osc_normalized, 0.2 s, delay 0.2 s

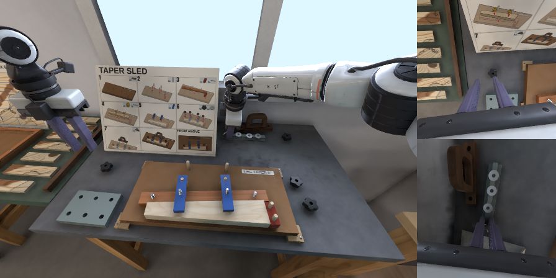R 644 -66 25, 27 -1 -96, -96 5 -28, 11. L 469 379 113, 0 0 -100, 5 -100 0, 35. Base. Camera 153 3 440, 74 3 -67, 3 -100 0

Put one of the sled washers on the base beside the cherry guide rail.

[0.001, -0.004, 0.009, 0.000, 0.000, 0.000, 1.00, 0.000, 0.000, 0.000, 0.000, 0.000, 0.000, 0.45, 0.000, 0.000, 0.000]
